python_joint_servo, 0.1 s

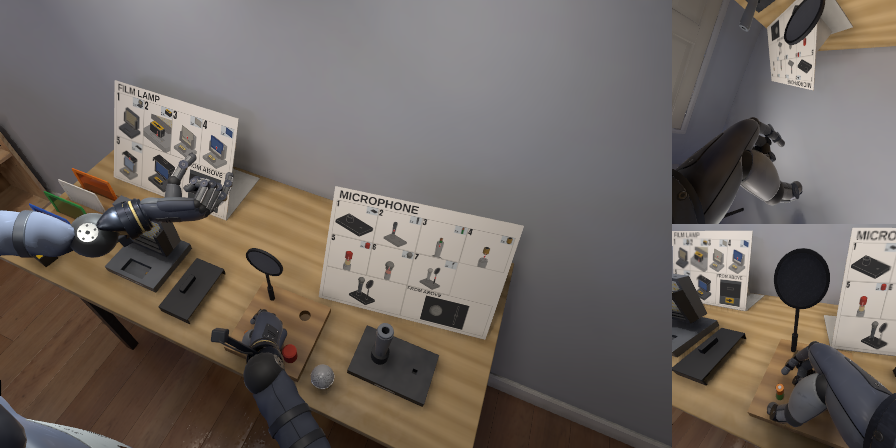R joints 13 14 -58 96 -3 -46 78, 427 99 869, 0 58 -82, 100 1 1, 30, tips 15 14 125, 15 75 125, 6 44 74, -10 40 66, -21 39 60. L joints 63 72 -87 127 -51 -27 4, 558 200 1221, 95 0 31, -12 92 36, 39, tips 16 -10 124, 15 -84 125, 6 -43 74, -10 -40 66, -22 -40 59. Torso joints 843. Camera 136 -241 1776, 57 25 -78, 41 -91 1
right.servo_j([0.226, 0.236, -1.017, 1.680, -0.061, -0.802, 1.362])
right.gripper.move(0.030)
right.move_thumb(0.015, 0.014, 0.125)
right.move_index(0.015, 0.075, 0.125)
right.move_middle(0.006, 0.044, 0.074)
right.move_ring(-0.010, 0.040, 0.066)
right.move_little(-0.021, 0.039, 0.060)
left.servo_j([1.096, 1.257, -1.518, 2.219, -0.887, -0.479, 0.071])
left.gripper.move(0.039)
left.move_thumb(0.016, -0.010, 0.124)
left.move_index(0.015, -0.084, 0.125)
left.move_middle(0.006, -0.043, 0.074)
left.move_ring(-0.010, -0.040, 0.066)
left.move_little(-0.022, -0.040, 0.059)
torso.move(0.843)

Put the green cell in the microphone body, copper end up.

right.servo_j([0.220, 0.230, -1.016, 1.654, -0.071, -0.779, 1.364])
right.gripper.move(0.029)
right.move_thumb(0.015, 0.012, 0.125)
right.move_index(0.015, 0.073, 0.125)
right.move_little(-0.022, 0.039, 0.060)
left.move_little(-0.022, -0.040, 0.060)
